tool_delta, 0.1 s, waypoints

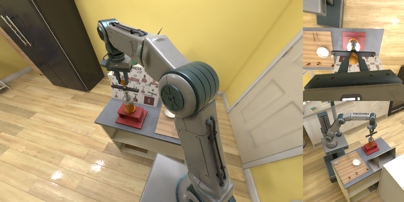R -148 326 433, 0 100 0, -99 0 15, 29. Camera 1465, 0 74 67, 100 0 0

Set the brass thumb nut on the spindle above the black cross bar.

R500499506500500500489
